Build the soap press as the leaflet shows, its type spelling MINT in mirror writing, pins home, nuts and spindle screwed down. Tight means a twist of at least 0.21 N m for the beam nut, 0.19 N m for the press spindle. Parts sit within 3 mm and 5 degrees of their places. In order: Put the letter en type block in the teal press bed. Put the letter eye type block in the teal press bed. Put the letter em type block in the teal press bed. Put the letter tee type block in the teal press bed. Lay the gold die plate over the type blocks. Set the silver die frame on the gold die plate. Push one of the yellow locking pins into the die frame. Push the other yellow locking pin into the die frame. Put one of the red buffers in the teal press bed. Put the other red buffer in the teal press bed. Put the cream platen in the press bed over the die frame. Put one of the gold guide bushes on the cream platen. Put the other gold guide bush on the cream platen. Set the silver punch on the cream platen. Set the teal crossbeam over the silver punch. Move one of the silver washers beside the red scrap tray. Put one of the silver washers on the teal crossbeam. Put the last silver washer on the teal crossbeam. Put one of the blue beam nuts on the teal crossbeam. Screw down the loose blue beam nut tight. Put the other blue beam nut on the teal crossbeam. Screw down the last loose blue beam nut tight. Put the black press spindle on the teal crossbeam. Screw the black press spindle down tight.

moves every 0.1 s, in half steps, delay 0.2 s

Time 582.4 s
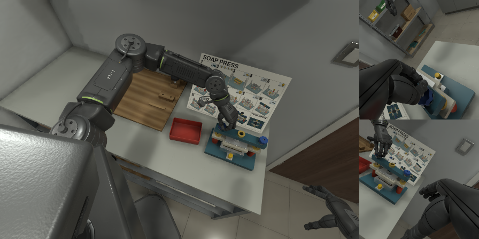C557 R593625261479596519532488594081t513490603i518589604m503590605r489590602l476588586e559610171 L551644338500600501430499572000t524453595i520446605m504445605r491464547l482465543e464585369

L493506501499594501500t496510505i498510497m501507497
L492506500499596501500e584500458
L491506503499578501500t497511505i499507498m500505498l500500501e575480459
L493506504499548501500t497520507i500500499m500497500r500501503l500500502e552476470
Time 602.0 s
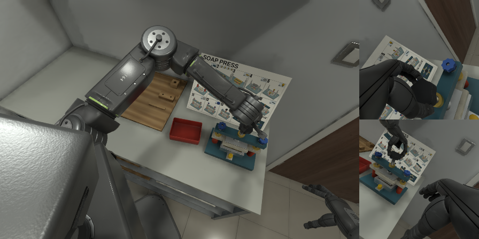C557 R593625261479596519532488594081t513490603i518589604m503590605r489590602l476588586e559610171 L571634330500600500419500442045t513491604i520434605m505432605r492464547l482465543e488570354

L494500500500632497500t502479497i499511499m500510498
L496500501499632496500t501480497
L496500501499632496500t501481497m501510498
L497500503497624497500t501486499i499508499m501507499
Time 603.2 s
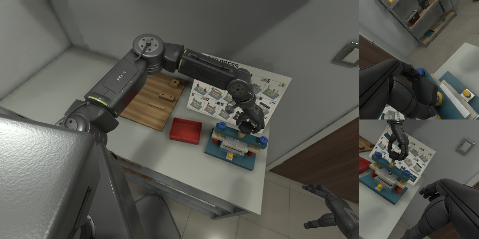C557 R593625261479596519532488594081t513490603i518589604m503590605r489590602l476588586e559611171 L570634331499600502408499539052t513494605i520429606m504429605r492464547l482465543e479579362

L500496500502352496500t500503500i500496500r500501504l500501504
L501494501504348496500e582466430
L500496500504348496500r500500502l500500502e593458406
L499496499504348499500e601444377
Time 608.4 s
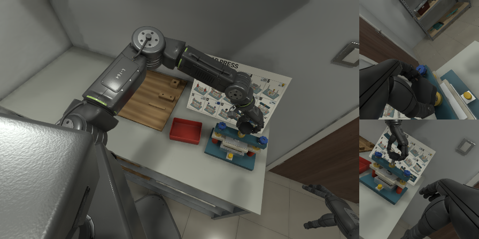C557 R593625261479596519532488594081t513490603i518589604m503590605r489590602l476588586e559610171 L570635330498600502409498541046t514490605i520432605m505431605r492467550l482467545e480576361

Lt497501500i500498500m500497500
Lt498501500i500497500m500497500
L497498500500500500500t498502500i500497500m500497500
Lt499508500i500492500m500492500r500500502l500500501
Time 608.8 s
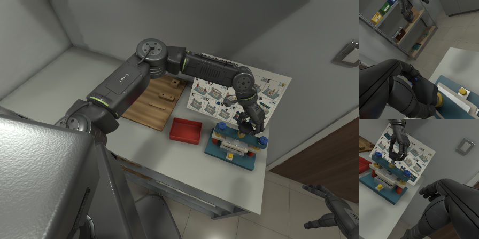C557 R593625261479596519532488594081t513490603i518589604m503590605r489590602l476588586e559610171 L570635330501600500427501568050t514493605i520431605m504429605r492467551l482467546e481584361

Li500492500m501493500l500500502
Ll500500503
Li500498500m501499500r500500502l500500501
L497500500500502500500l500500501
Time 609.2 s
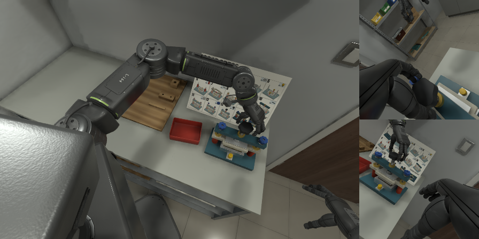C557 R593625261479596519532488594081t513490603i518589604m503590605r489590602l476588586e559610171 L570635330501600500427501568064t512499605i520423605m504422605r492467553l482467547e482584361

L497500500500494500500l501500501
L497500500501456501500t500499500r500499501
L497500500501414501500e482434498
L496498498500384500500r500500501
L494498497500372497500e500418480
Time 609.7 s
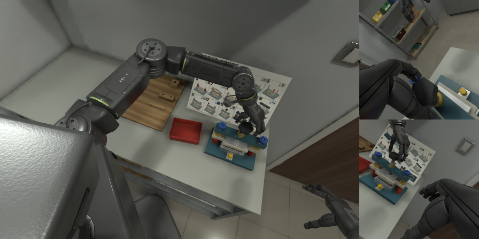C557 R593625261479596519532488594081t513490603i518589604m503590605r489590602l476588586e559610171 L570635330500600500423500564068t512501605i520421605m505421605r492467555l482467549e481583361

L494498497499364496500
L499498499499358496500
L501496501502352496500
L503496503503348494500e582468427
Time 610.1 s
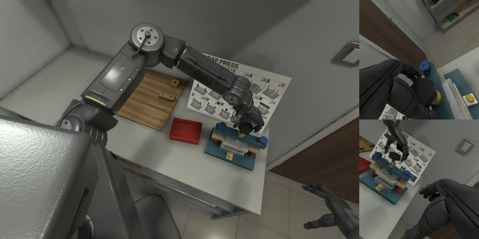C557 R593625261479596519532488594081t513490603i518589604m503590605r489590602l476588586e559610171 L570635330498600501400498505067t512500605i520421605m505421605r492466556l482467550e480571359

L500496500504346496500e594458402
L499496499504344499500e601448374
L499494499506344500500e601464365
L497494500504346502500i500501500m500501500e597472350
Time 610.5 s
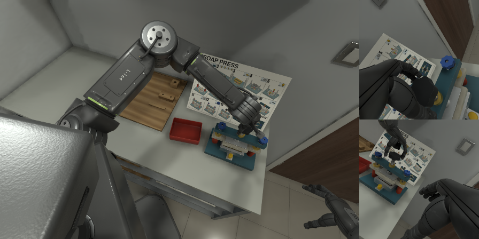C557 R593625261479596519532488594081t513490603i518589604m503590605r489590602l476588586e559610171 L570636331499600499426498432067t512500605i520421605m505421605r492467556l482467550e490565350

L497494497506382500500t500494500i500507500m500507500e574484372
L499494496503432500500t500489500i500512500m500512500
L499494496503502500500t500489500i500512500m500512500
L496496498500568500500t500490500i500512500m500512500e469482537
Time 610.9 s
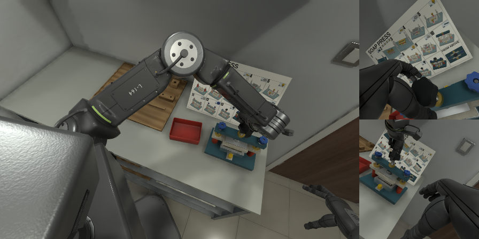C557 R594625261479596519532488594081t513490603i518589604m503590605r489590602l476588586e559610171 L570636331499600499497499400063t512499605i520423605m505423605r492467556l482467550e504559329

L494500500500614500500t500501500i500501500m500501500e441490586
L494500497500638500500t500493500i499502500m500502499r500500499e422516621
L496500496499648499500t500485498i499504499m500504498r500500497l500500498e412540634
L496498496499652499500t500483498i499507499m500507498
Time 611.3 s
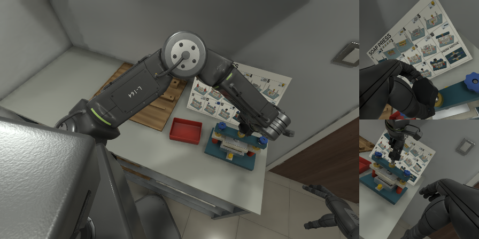C557 R593625261479596519532488594081t513490603i518589604m503590605r489590602l476588586e559610171 L570635331499600500480500402048t513493605i521432606m505432606r492467556l482467550e501556330

L497498497499652499500t500484498i499510499m500510498e408564615
L496496498499652499500t501484498i499511499r500500498l501500498
L496496498500648497500r500500498
L497496500499642496500r500500498l501500498
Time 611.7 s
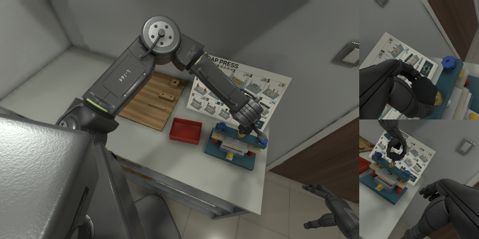C557 R593625261479596519532488594081t513490603i518589604m503590605r489590602l476588586e559610171 L570636330498600500416499446047t512490605i520431605m505431605r492467553l482467548e488562350

L497496500497638494500e476596542
L497496500496640496500r500500498l500500498
L497496500496624496500t501491499i500506499m501506499r500500499l500500499
Lt500499500i500501500m500501500r500500501l500500501
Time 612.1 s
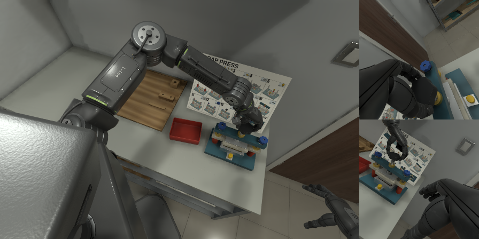C557 R593625261479596519532488594081t513490603i518589604m503590605r489590602l476588586e559610171 L570636330498600502402498520046t511490605i520431605m504431605r492467551l483467546e480572360

L497496500496522496500t499500500i500499500m500499500
L497498500500454497500t499501500i500498500m500498500
L497498500501404499500t499501500i500497500m500497500
L496498498500378500500t500502500i500497500m500497500
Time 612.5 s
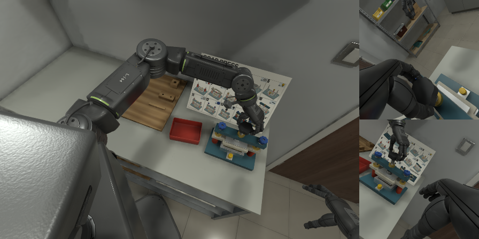C557 R594625261479596519532488594081t513490603i518589604m503590605r489590602l476588586e559610171 L570636330500600500424500565049t512492605i520431605m504431605r492467551l483467546e481584361

L497498497500368497500t501507500i500493500m500492500r500500501l500500501e510434479
L497498497499360496500t501508500i500493500r500500503
L500496497502354496500t501506500i500495500l500500501
L501494499503350494500m501498500r499499503l500500501e572468439
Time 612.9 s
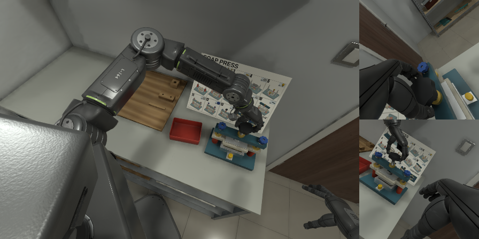C557 R593625261479596519532488594081t513490603i518589604m503590605r489590602l476588586e559610171 L570636330498600501401498514056t511495605i520426605m504426605r492467552l482467546e479574361

L503494500504348496500r499500501l500500501e588462419
L500496500506348497500r500500501l500500501e597446391
L499496501504348499500l500500501e601444371
L496496501506348500500l500500502e598452354
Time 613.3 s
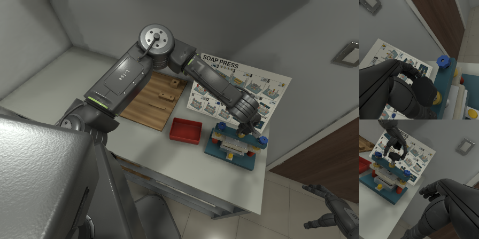C557 R593625261479596519532488594081t513490603i518589604m503590605r489590602l476588586e559611171 L570636330498600499420498440067t512501605i520421605m505421605r492467555l482467548e488569353

L496494501506358500500t500498500i500504500m500503500e589462347
L497492497506402500500t500492500i500509500m500509500e561474378
L499490496504458499500t500489500i500512500m500512500
L496494498501532499500t500490500i500512500m500512500
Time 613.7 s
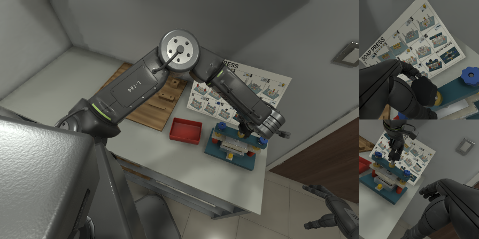C557 R593625261479596519532488594081t513490603i518589604m503590605r489590602l476588586e559610171 L570636331499600499487499401066t512500605i520422605m506421605r492467555l482467550e502561333

L494498503500588500500t500490500i500504500m500505500e456488564
L494498500500626500500t500501500i499500500m500501500e432500603
L496498498500644500500t500493500i499502500m500502499r500499499l500500499e418534634
L496498498500650500500t499487498i499506499m500506498r500500498l500500498
